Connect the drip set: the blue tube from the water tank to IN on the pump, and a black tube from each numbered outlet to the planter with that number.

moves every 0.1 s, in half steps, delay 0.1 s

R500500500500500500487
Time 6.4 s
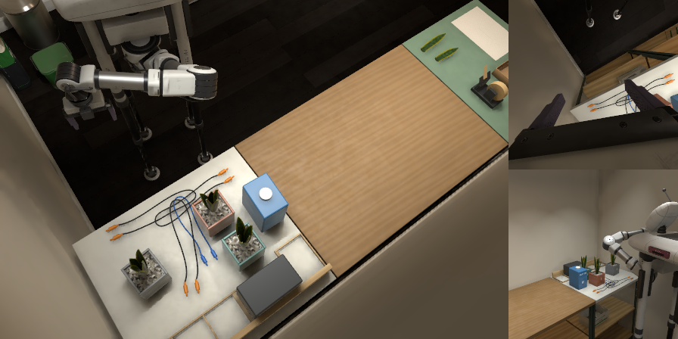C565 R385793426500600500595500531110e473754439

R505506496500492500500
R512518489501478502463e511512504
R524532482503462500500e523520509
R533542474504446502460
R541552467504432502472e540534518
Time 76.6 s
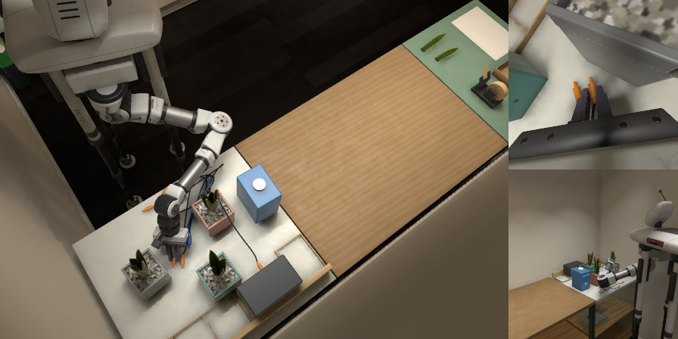C565 R445866332503583445401511511013e483823445

Re522406492
Re516408488
Re511408485
hold
hold
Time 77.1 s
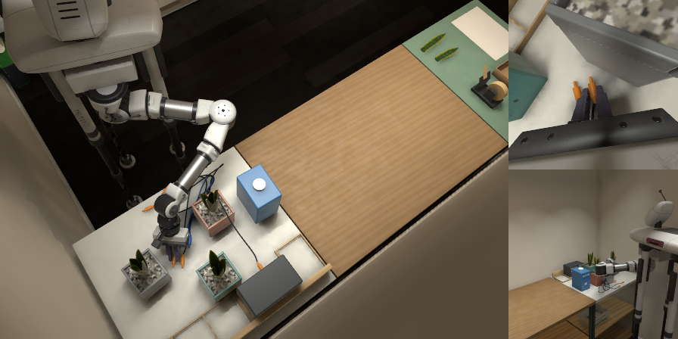C565 R445866332503583445401511511013e487802442

Re495392470
Re491356463
Re485376465
hold
Re496478493
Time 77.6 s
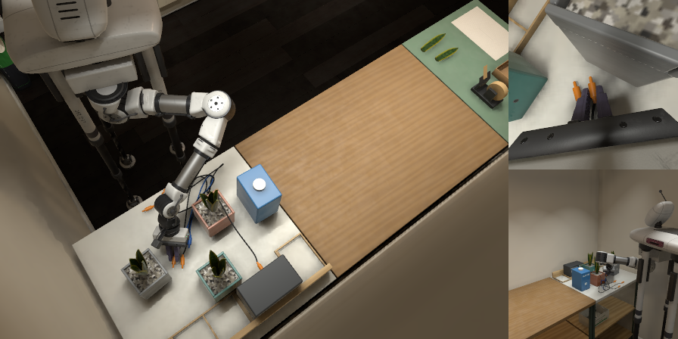C565 R445866332503583445401510511013e485781436

hold
hold
hold
R500480506500502500500
R496460514501502502500
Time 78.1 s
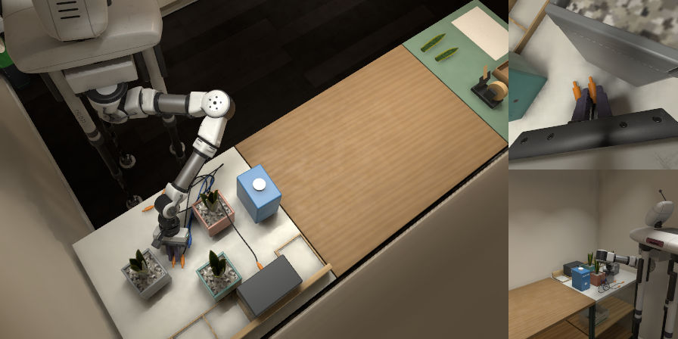C565 R445865332502583445401510511013e484779436

R488444526504504505500
R476442534507506508500e491456535
R467442545512510511500e494472542
R455446552516512512500e501494547
R442446558522512516500e501506531
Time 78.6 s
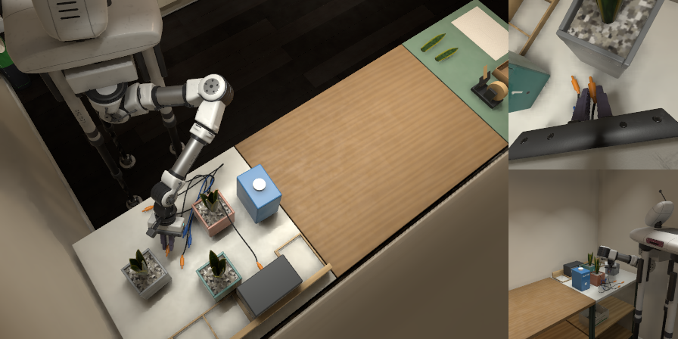C565 R439851341494587451402503518013e483770445

R429450559526510517500
R417454557531508521500
R407462552533504519500
R397476540527492516500e499504448
R392492522521474509500e495502422
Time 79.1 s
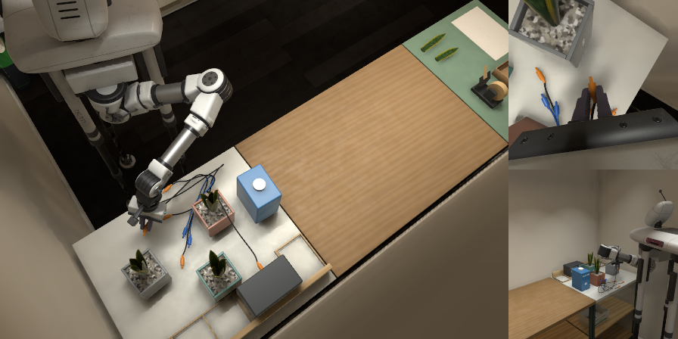C565 R415840355478594474403482516012e482768443

R401512499509458498500e489506396
R421528479499446487500e479510375
R444538466491440484500e468506374
R469540461487438482500e460512378
R492540457483438480500e458524388
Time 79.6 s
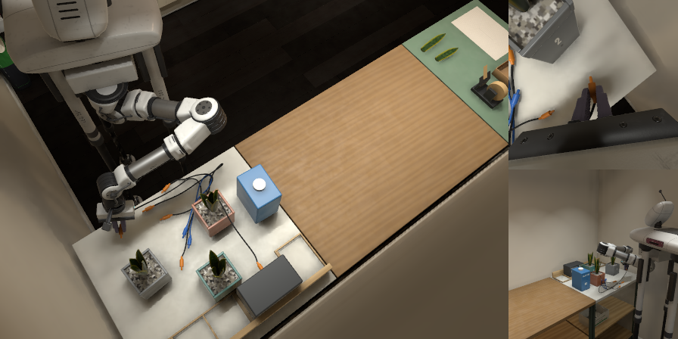C565 R400848349503594466405493470012e476770414

R507542454482440479500e453526395
R528540447480444477500
R538534443480452477500
R539524450484466482500
R534514463489478488500
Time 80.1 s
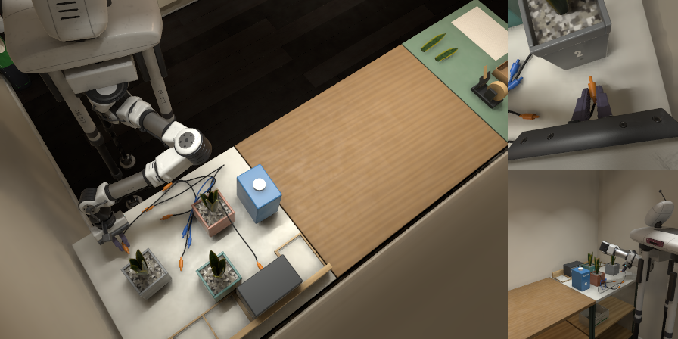C565 R406856337532586460422500437013e466774393

R523506480493490495500
hold
hold
hold
R500500500
R505502496502498499500
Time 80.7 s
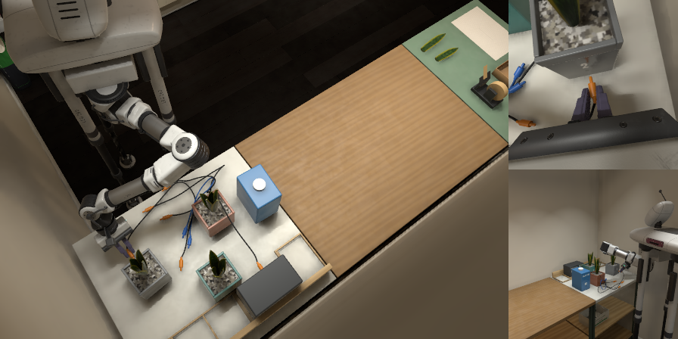C565 R409857335536584459425499434013e465775393

R515504490
R522506486503498500500
R521504484
R514504485
R511506488
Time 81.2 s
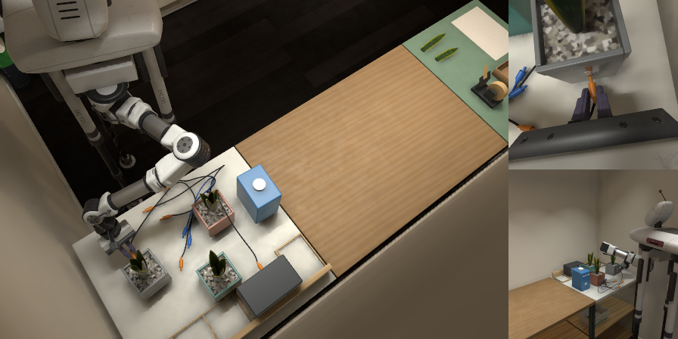C565 R413858332536585461426501433013e466776394

R511506488
R511506488
R512502487
R512502487
R511500488
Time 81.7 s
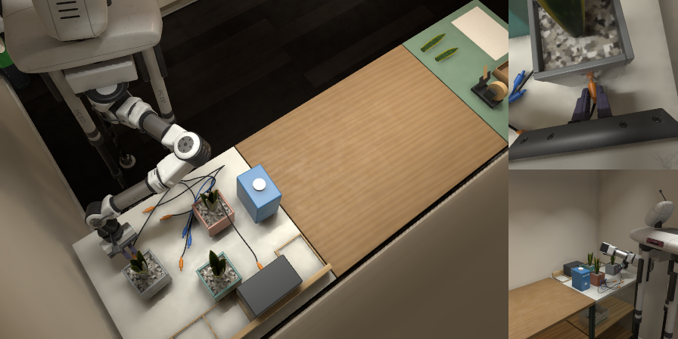C565 R414858330536585461426501433012e467776394

hold
hold
hold
R506504495509500486500
R506506492520500474500
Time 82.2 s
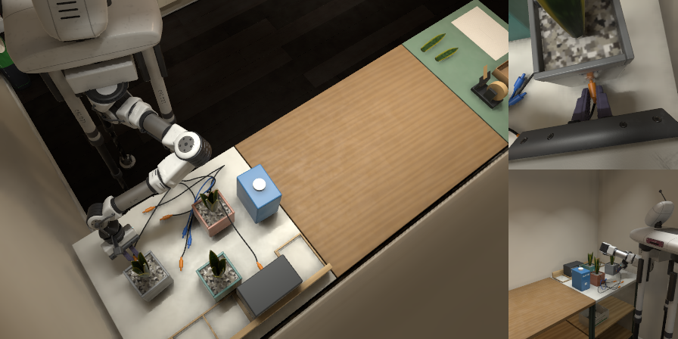C565 R415858329538584462426504433013e466776393

R505506493528500468500
R503506495523502472500
R503504495506502492500
R502504496486502515500
R502504496474502531500
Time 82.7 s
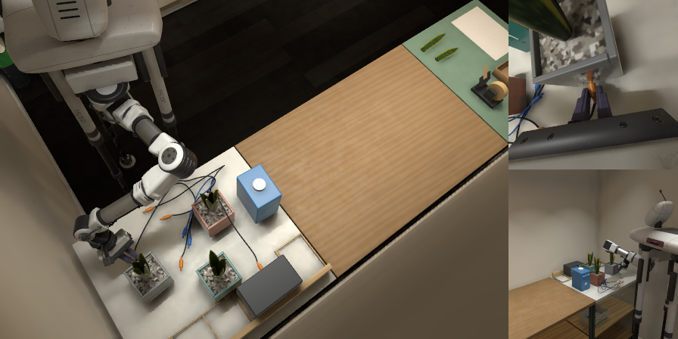C565 R416859328551582473428523434012e459774386

R503504497471500533500
R503504497472500532500
R503504497472498532500
R504504499472498532500
R506504498477498528500e540528561
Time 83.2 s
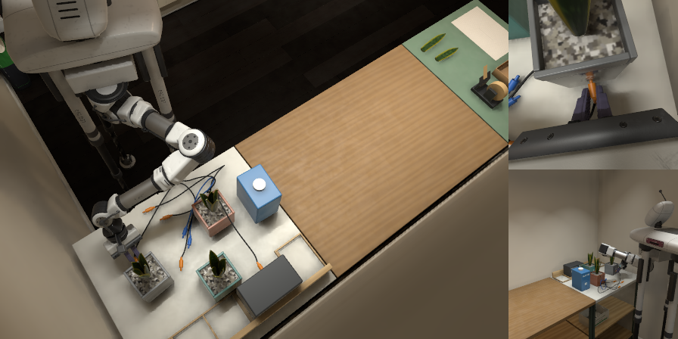C565 R415859328525583450426482435012e474780403

R506504498495498507500
R506504498515498484500
R505504496525498471500
R505504496528498468500
R505504496528500468500
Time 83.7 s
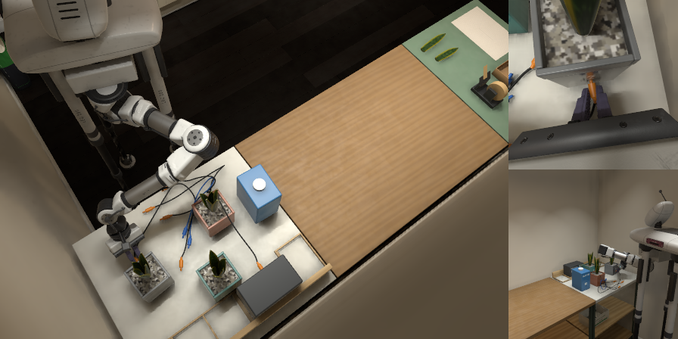C565 R416859328531584456426492433012e468776396

R503502495528500468500
R503504495528502468500
R502504496525502471500
R502504496506502492500
R502504496485502516500
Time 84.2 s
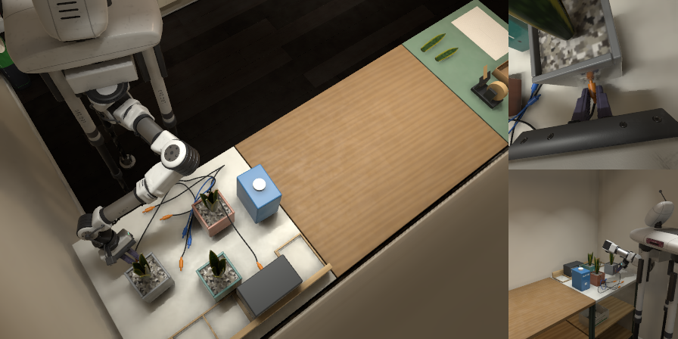C565 R416859328553581474429526435012e457773384

R502504496474502531500
R503504497472500532500
R503504497472498532500
R505504496472498532500
R506504498472498532500
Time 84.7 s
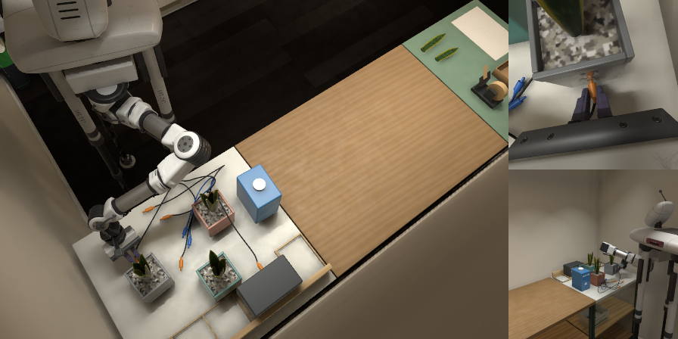C565 R416859328529584454426490434012e471778399

R506504498475498527500
R504504499492498507500e509504513
R504504499515498484500
R504504499528498471500
R505504496528498468500
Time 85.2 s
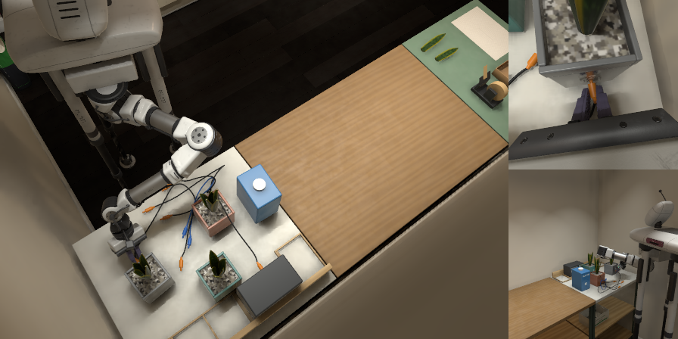C565 R416859327526583452426485434012e471777400

R505504496528500468500
R505504496528500468500
R505502496528500468500
R503502495526502472500
R503502495506502492500
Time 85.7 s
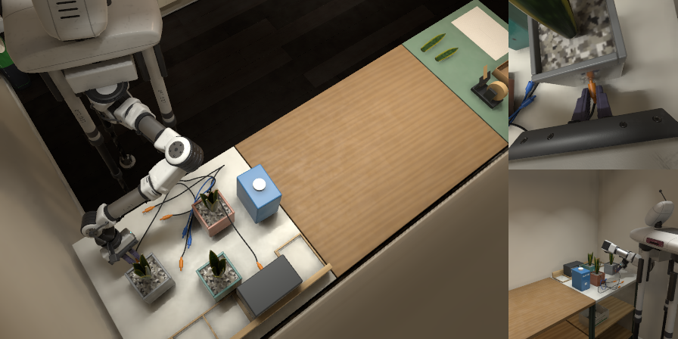C565 R417859327550582473428522434012e457773384

R502504496486502515500
R503504497472502529500
R503502497474500531500
R503502497483498520500
hold
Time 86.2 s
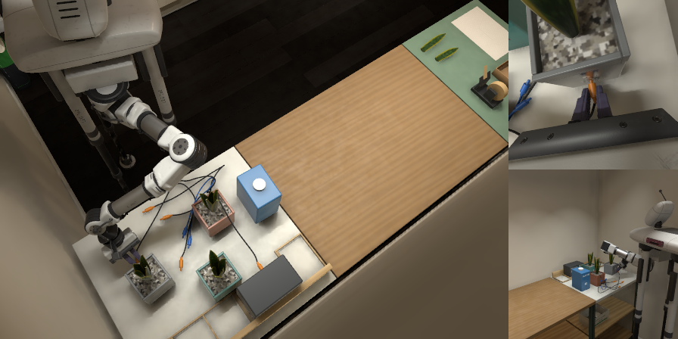C565 R417859327537584461425502434012e466775394

hold
hold
R505504496511500488500
R506504495521500476500
R506504495528500468500
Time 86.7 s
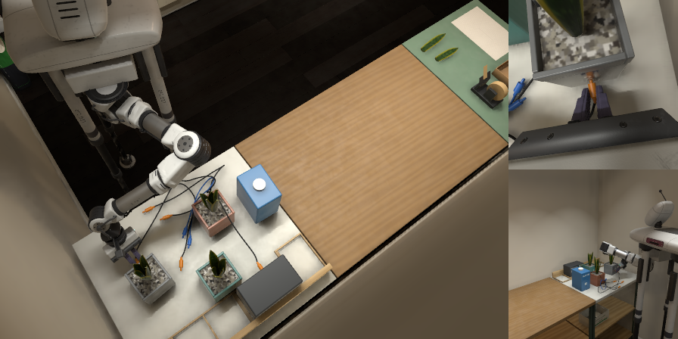C565 R417859327540584464426507433012e463774390

R505504496525500471500
R505504496506500492500
R503504495485502516500
R505504496472502529500
R503504497472500532500
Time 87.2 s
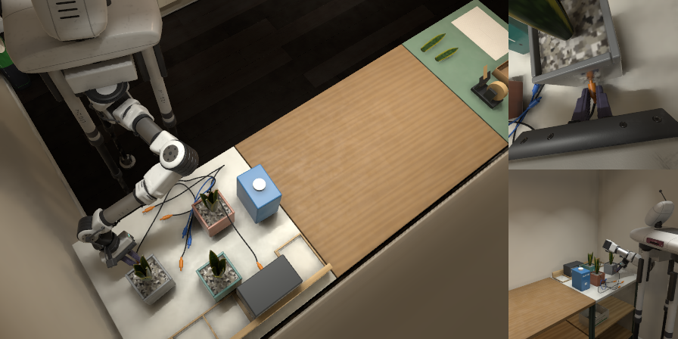C565 R417859326543584466426512434012e462774390

R503504497472498532500
R503504497472498532500
R506504498471498531500e552528569
R506502498475498527500
R506502498494498508500
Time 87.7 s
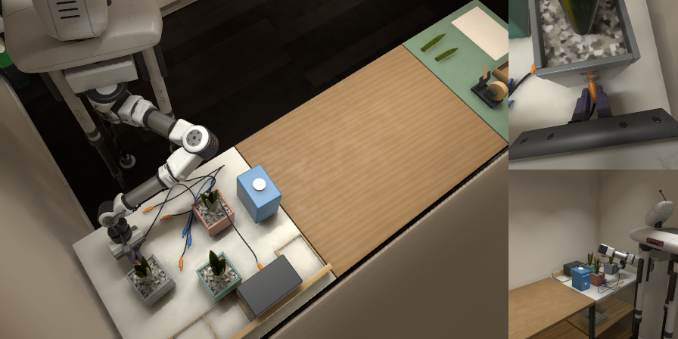C565 R417859326521582446427476436012e475780406

R504504499514498485500
R504504499526498469500
R503504497529498467500
R503504497528498468500
R503504497528500468500
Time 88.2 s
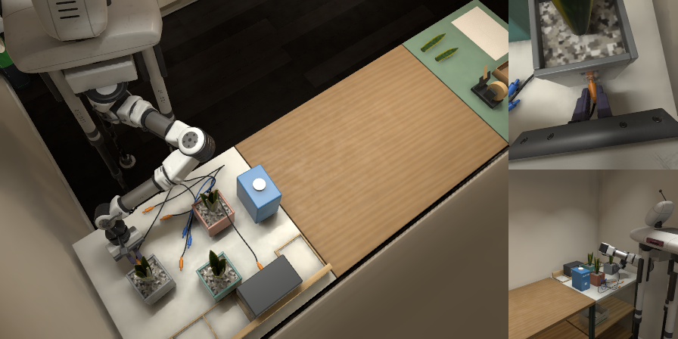C565 R417859326538584462426504433012e465774393

R505504496528502468500
R505502496526502472500
R502502496508502493500
R502502496485500516500
R502504496472502529500
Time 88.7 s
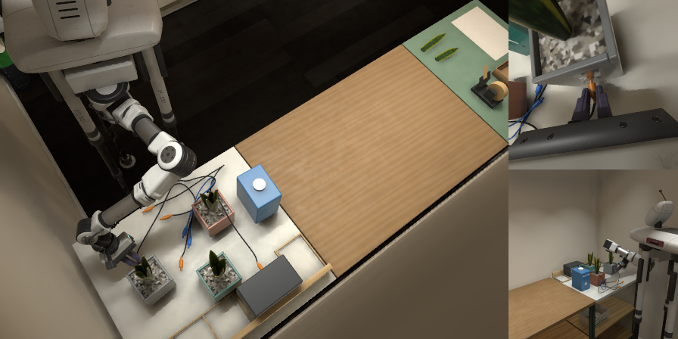C565 R418859326548583471427520434012e459773387

R503502497471500531500e555510561
R503502497472498532500
R505502496472498532500
R505502496472498532500
R506502498474498528500
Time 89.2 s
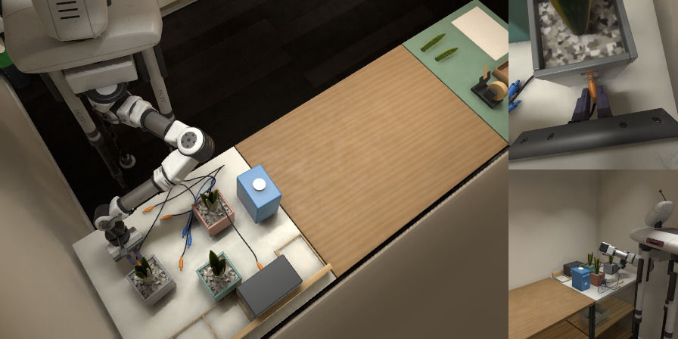C565 R418859326527584452426486434012e473778403

R504504499492498507500
R504504499512498484500e473476463
R503504497528498471500
R503504497531500468500
R503504497528500468500
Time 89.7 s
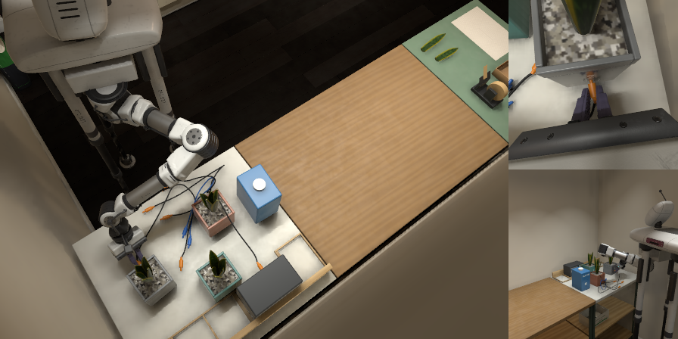C565 R418859326534584458426496433012e468774396

R502504496528500468500
R503504495528500468500
R503502495525502473500
R502504496505502493500
R502504496486502515500
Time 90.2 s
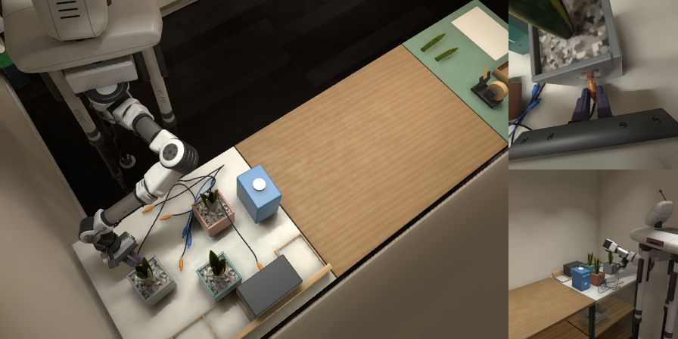C565 R418859325552582474429525435012e457772384

R502504496474502528500
R502502499474500531500
R502502499482500521500
hold
hold
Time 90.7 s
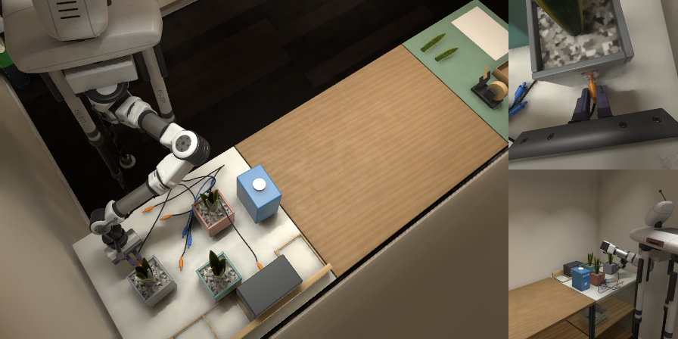C565 R418859325536584460425500434012e467774395

hold
hold
hold
hold
hold
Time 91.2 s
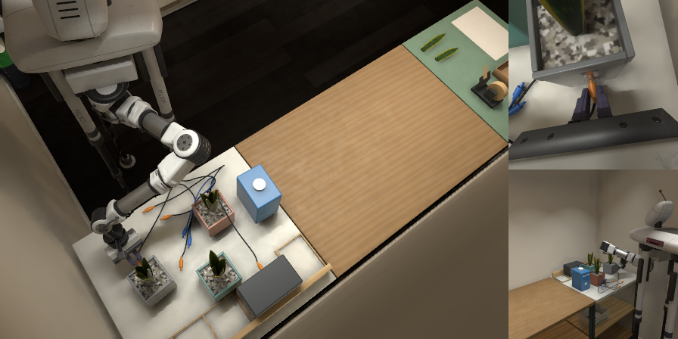C565 R418859325536584460425500434012e466774395

hold
hold
hold
R503498500
R503496500
hold
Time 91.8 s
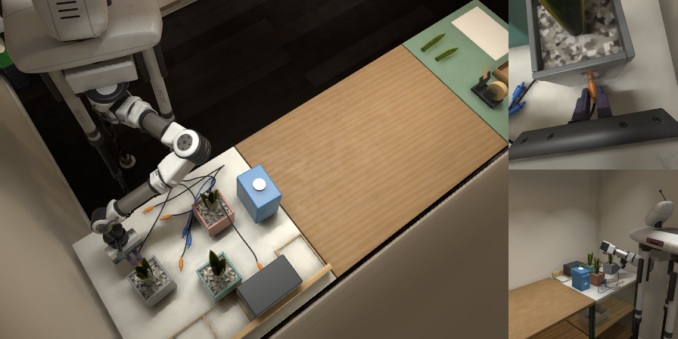C565 R418859325535585460425500434012e467773395

R503498497502498496500
R504498499509498486500
R506498498520500474500
R505500496525500468500
R503500497525500471500
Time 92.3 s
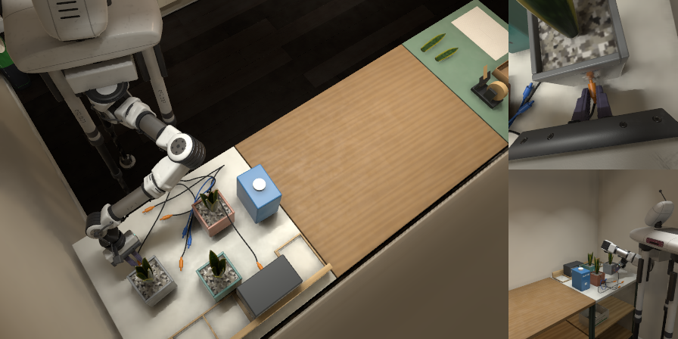C565 R419859325547583470427518434012e460772387

R502500499506500492500
R500500497486502515500
R500500497472502529500
R502500496469500532500
R502500496471498531500
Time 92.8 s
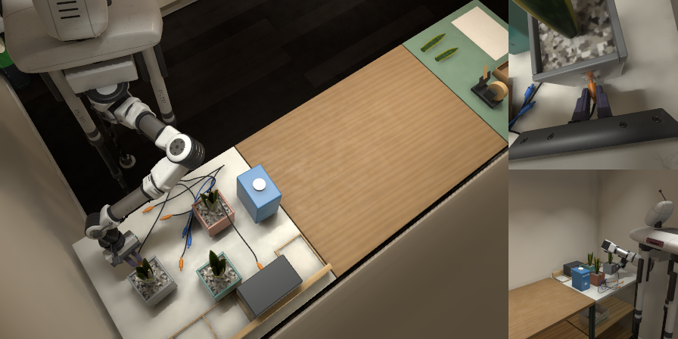C565 R419859325539584462425505434012e465773393

R502500496472498532500e550520563
R500500497472498532500
R502500499474500528500
R502500499492500507500
R503500500514498485500
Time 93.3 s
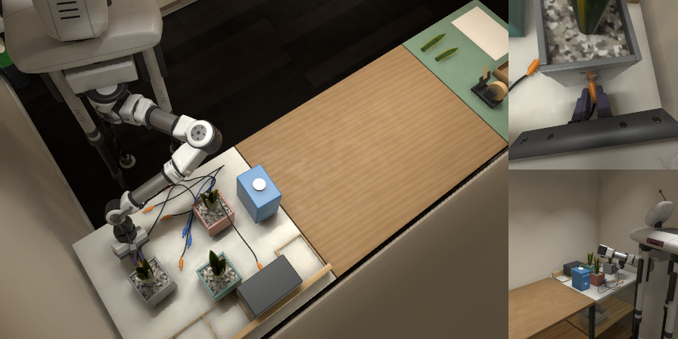C565 R419858325520582446427475436012e475778406

R502502499526498469500
R502502499528500468500
R502502499528500468500
R502502499528500468500
R502502499528502468500
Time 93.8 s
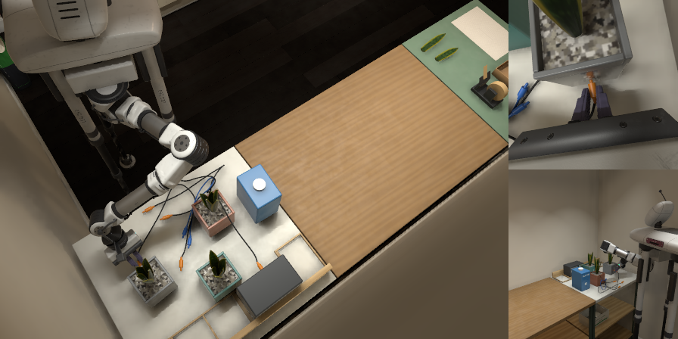C565 R419859325546583469427515433012e462772390

R502502499525502473500
R503502497505502493500
R503502497485502516500
R503502497474502531500e550502554
R502502499472500532500
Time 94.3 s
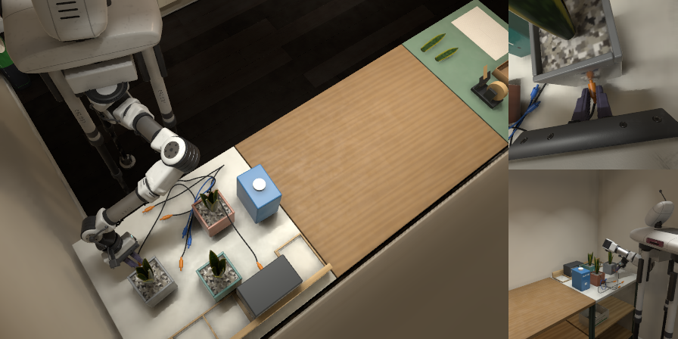C565 R419859325543584466426512434012e462771390

R502502496472498532500
R502500496471498533500
R502500496471498533500
R502500499474498528500
R502502499492498507500
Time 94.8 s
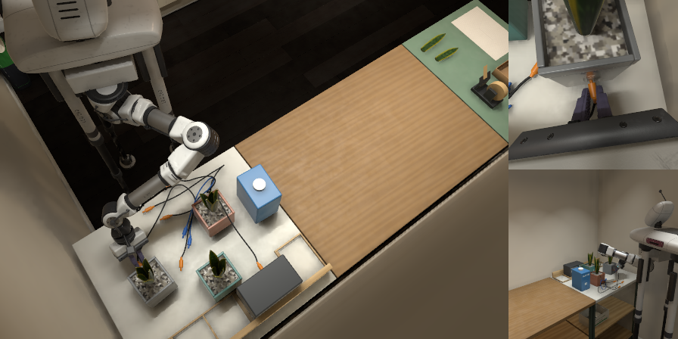C565 R419858324521582447428476435012e475777406

R502502499512498484500
R502502499526500469500
R504502499528500468500
R504502499529500469500
R503502497528500468500
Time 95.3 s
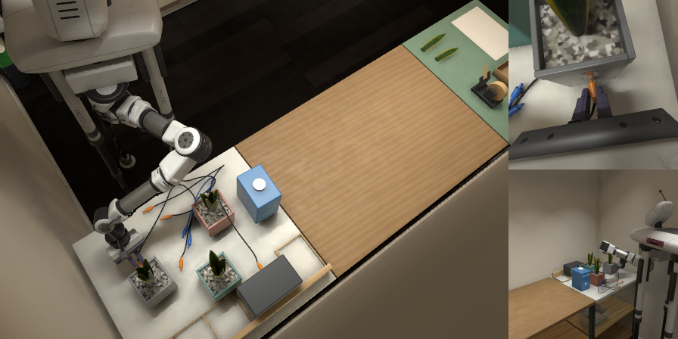C565 R419858325541584465426508433012e465772393

R503502497528500468500
R503502497523502472500e447488451
R502502499505502493500
R500502497485502516500
R502502499474500531500
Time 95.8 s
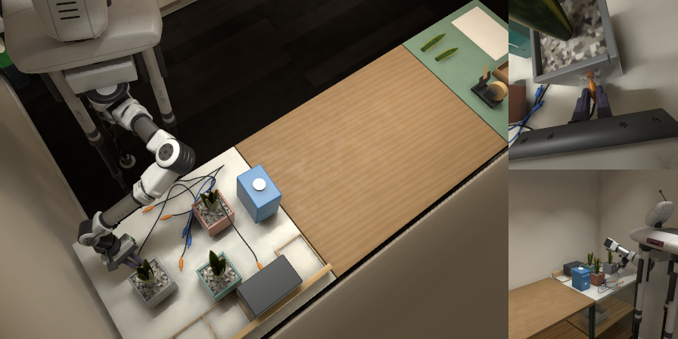C565 R419858324546583469426516434012e458770387

R503502497472500532500
R503502497472500532500
R502502499472498532500
R502502499471498533500
R502502499474498528500
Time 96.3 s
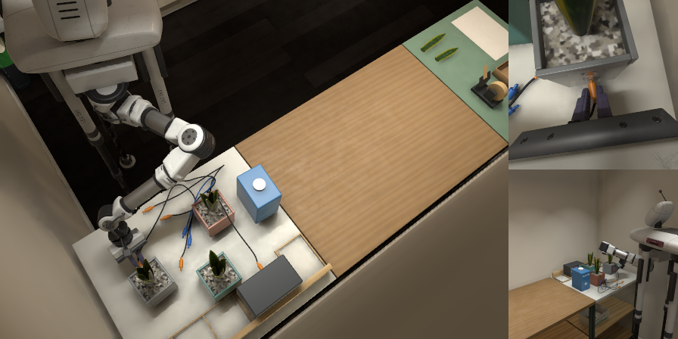C565 R419858324522582448427479435012e472775403

R502502499494498508500
R503502497514498485500
R503502497525498471500e448460434
R503502497526500469500
R503502497517502480500
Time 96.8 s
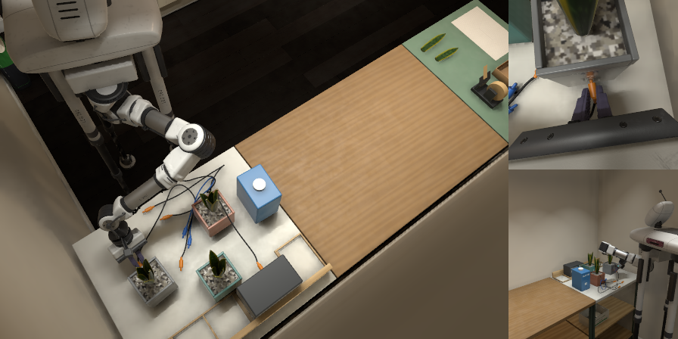C565 R419858324534584458426496433012e467772396

hold
hold
hold
hold
hold
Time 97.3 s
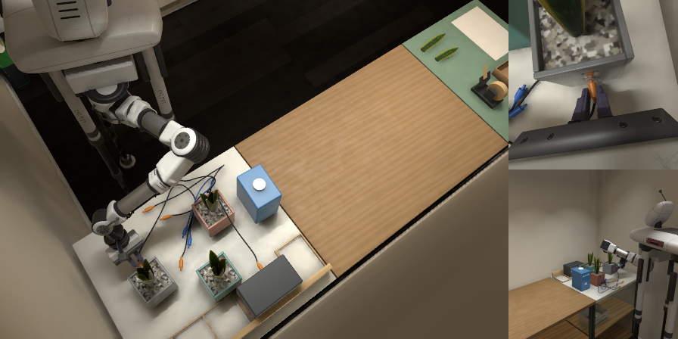C565 R419858324536584460425500433012e465771395

R508500493504500499500
R515500487509502498500
R523500480511504498500
R524500476513504497500
R526498475516504497500
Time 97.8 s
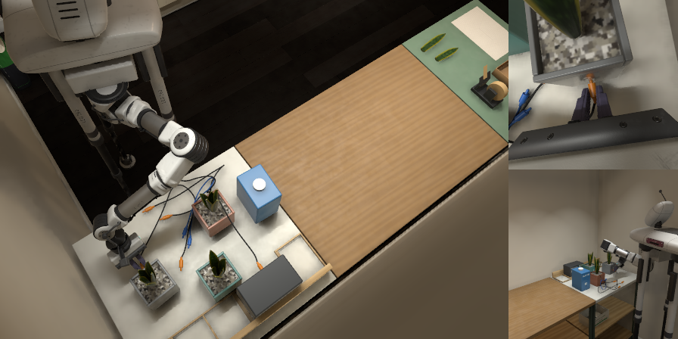C565 R422858322536587467424507435012e465770394

R529498472517504496500
R532498470516504497500
R532498470516504497500
R531498468510504496500
R531500468503504497500
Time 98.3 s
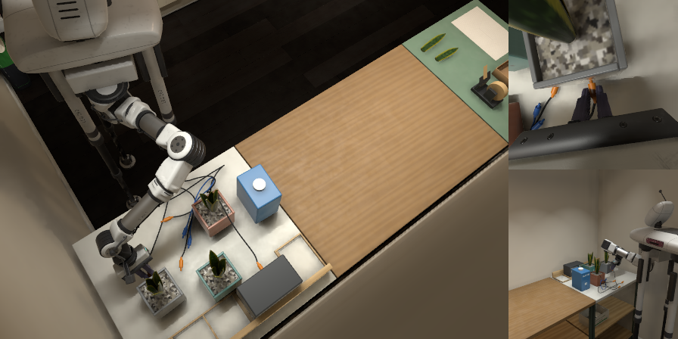C565 R430858314538590478422518440012e462771391

R531500468499504498500
R529500469497504500500
R529500469497504500500
R528500471
R525500473500502500500
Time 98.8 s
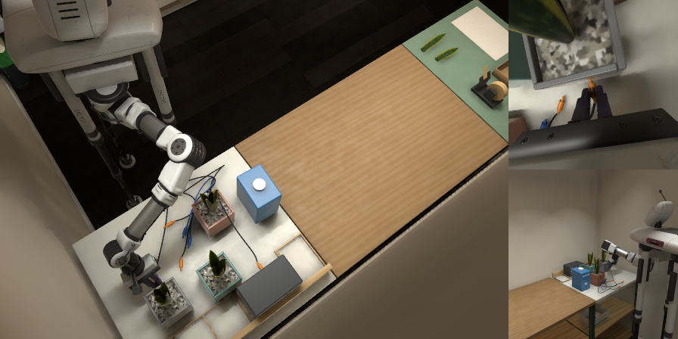C565 R436858307537590477421518442012e463773391

R519498476
R516500478499502498500
R514500480
R513500481496500498500
R511500482495500497500
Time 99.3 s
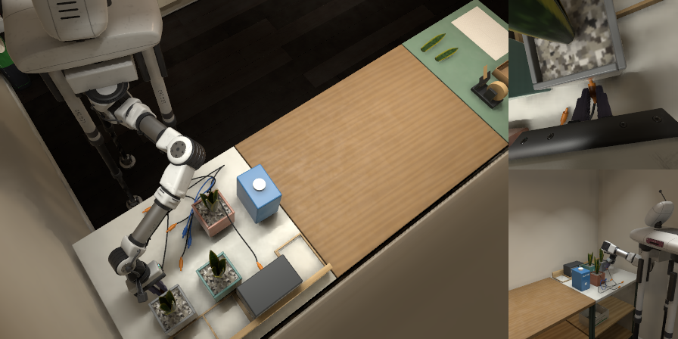C565 R440858303537590477420518442012e462775389

hold
R506500489
R503500495
R500500497
hold
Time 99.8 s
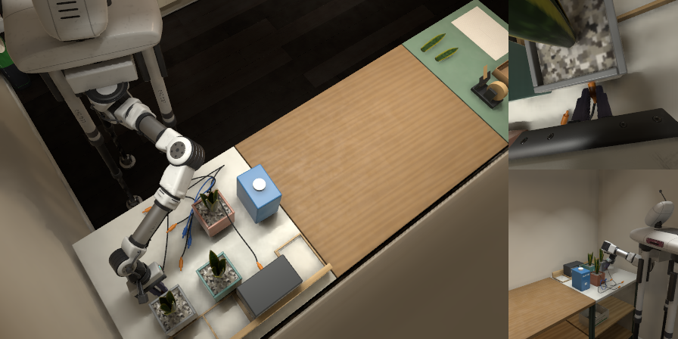C565 R440858302538589475420518442012e462775389

hold
R495500504497504500500
R489500509497506500500
R482500516498504501500
R476500521500500503500
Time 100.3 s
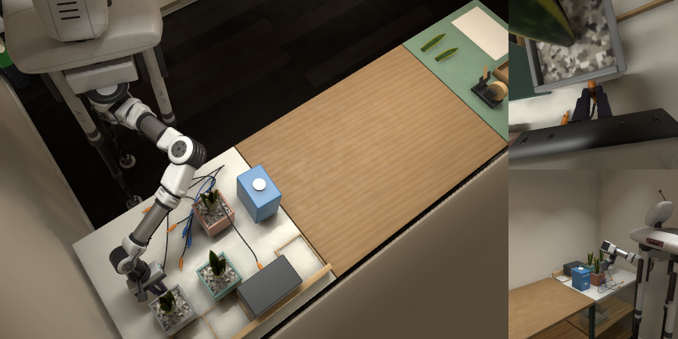C565 R439858303538588473419517444013e463774390

R471500525498498504500
R470500526497498503500
R465500530497496503500
R462500533498496504500
R461500534498496504500
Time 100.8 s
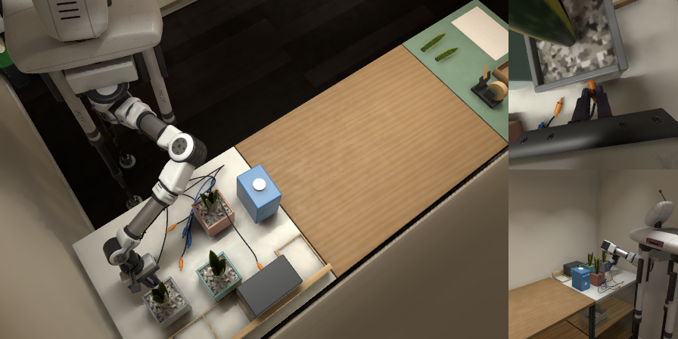C565 R431858311537589472421514441012e463772391

R461500534498496504500
R461500534497496503500
R461500534497496503500
R461500534497496503500
R462500533498496504500
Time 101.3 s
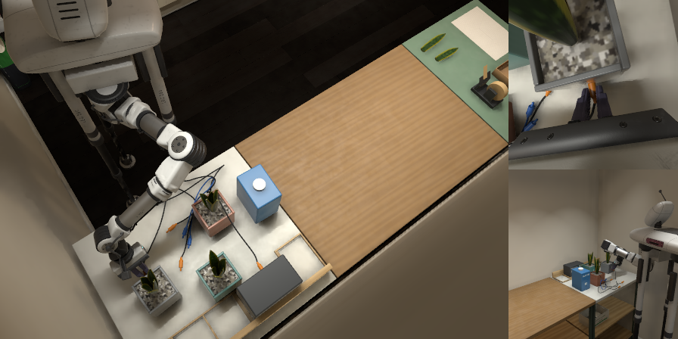C565 R422858319536588471423511437012e463771392

R462500533498496504500
R464500534497496503500
R468500530497498503500e496490498
R476500524497498503500
R488500513
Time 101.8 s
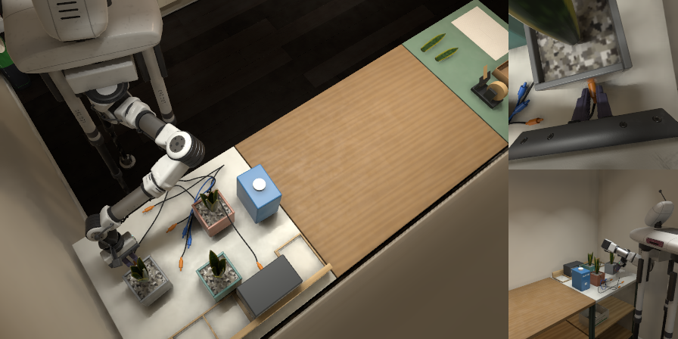C565 R415858325535588469424508435012e462770391

hold
R498500501
hold
hold
R498500501501500502515
